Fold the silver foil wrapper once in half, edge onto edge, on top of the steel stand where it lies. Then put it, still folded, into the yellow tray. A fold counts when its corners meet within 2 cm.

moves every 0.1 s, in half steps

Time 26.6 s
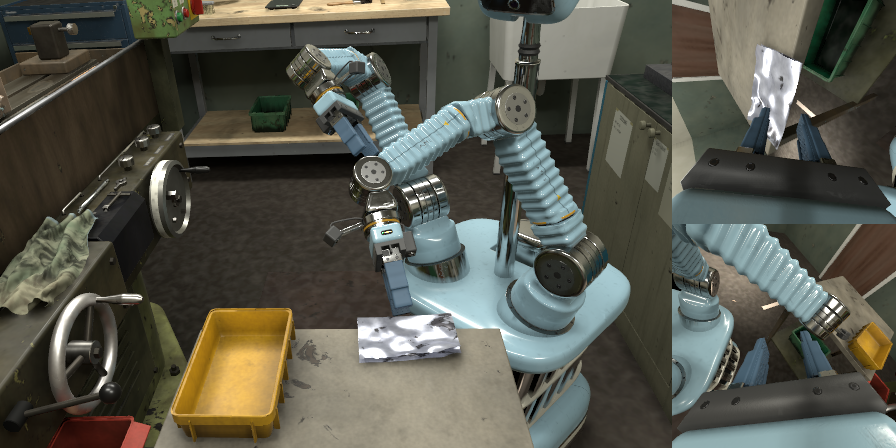C530 R503605506546555430452449429046e510599614 L512643431516561422501579562040e569594519

L499508469e478514503
L499502484e490506500
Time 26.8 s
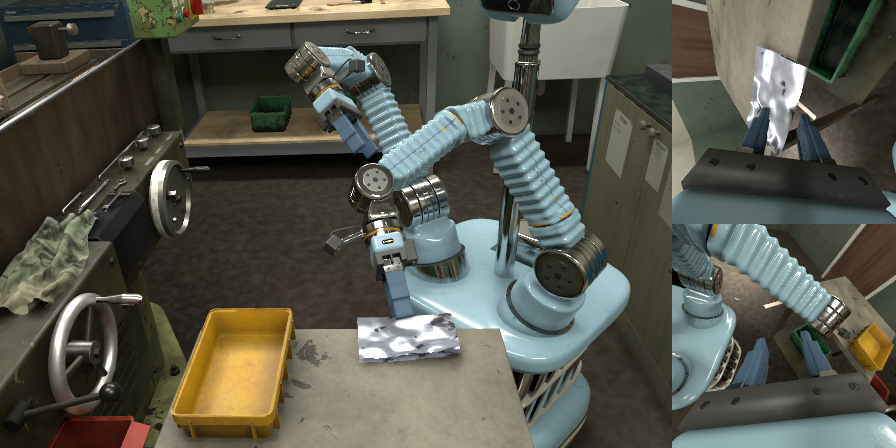C530 R503605506547555431453449428046e509599614 L512644427516561422501579562040e567595519

R500500500
hold
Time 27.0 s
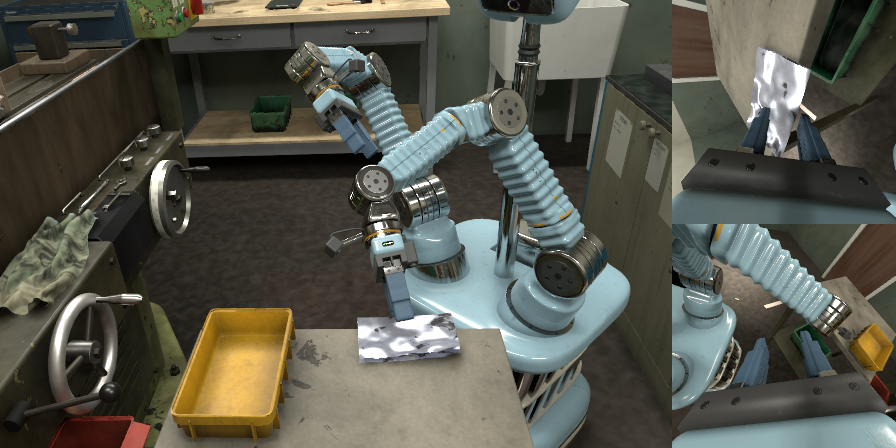C530 R503605506547555431453449428046e510599614 L512644427516561422501579562040e566595519

hold
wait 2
R501500498 L498500499
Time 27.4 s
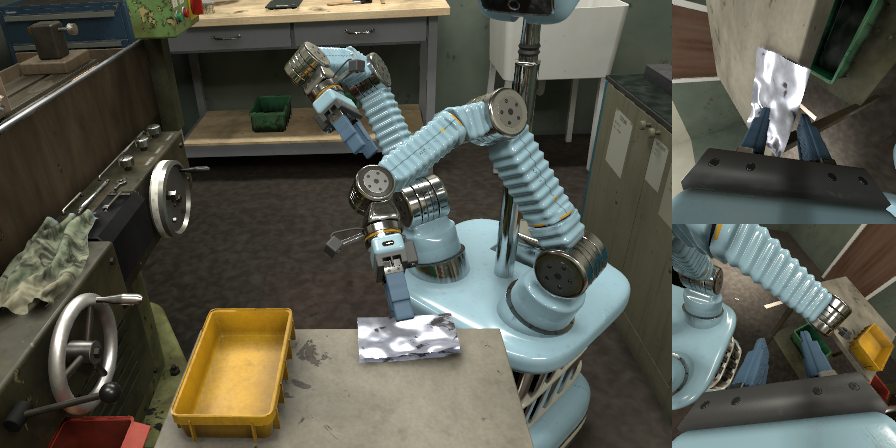C530 R503605506547555431453449428046e509599614 L512644427516561422501579562040e566595519

hold
hold
hold
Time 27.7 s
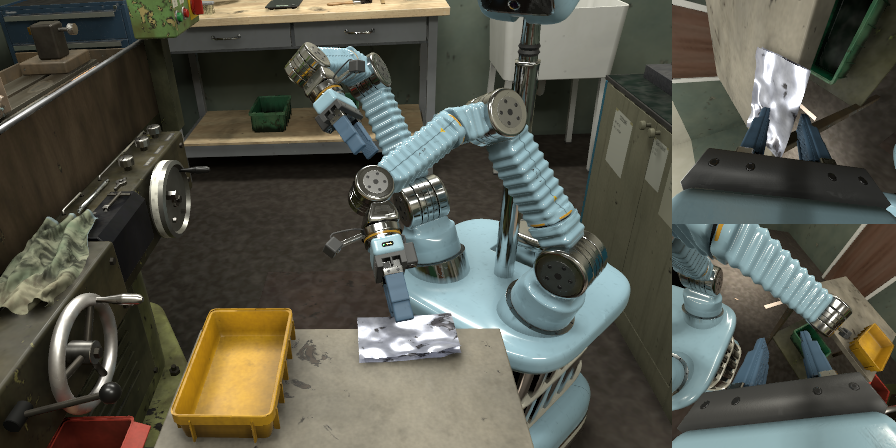C530 R503605506547555431453449428046e510599614 L512644427516561422501579562040e566595519

L500500500500500500460
hold
